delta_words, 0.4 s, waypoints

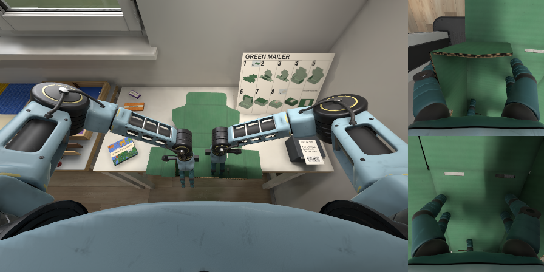R 58 679 230, 0 100 0, 1 0 -100, 100, tips 19 -58 131, 19 58 131, -19 56 132, -19 -58 131. L -69 668 181, 1 99 -17, -2 17 99, 112, tips 19 67 131, 19 -66 131, -19 -67 131, -19 67 131. Base. Head 0 62. Camera 1474, 0 88 47, 100 0 0

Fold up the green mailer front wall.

R right 1 down 7 near 2 tipaway 0 close 2t500502501i500501499m500504499r500503501 L left 1 down 3 away 4 tipnear 1 close 1t500499500i500500501m500507503r500498501 B500500500
